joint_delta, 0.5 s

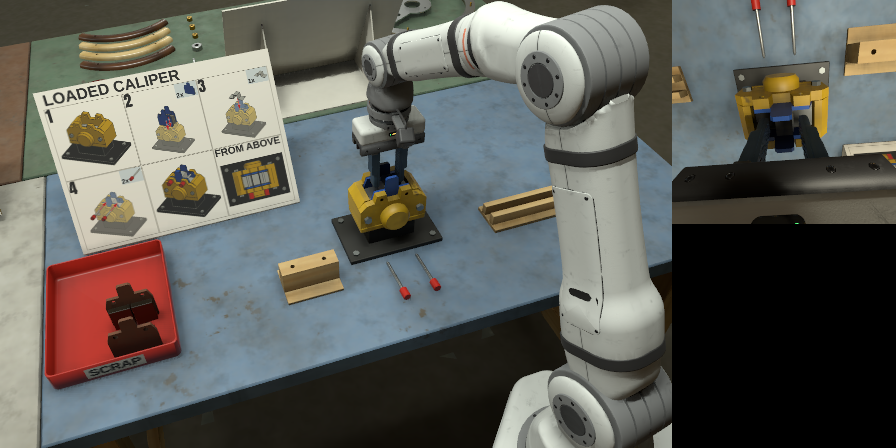R joints 35 19 101 0 59 10, 472 -292 959, 0 0 -100, 72 70 0, 34. Torso joints 405. Base. Camera 162 482 1661, 34 -63 -70, -90 -44 -4

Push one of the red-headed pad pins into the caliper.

R475416557500534525492 B500500500
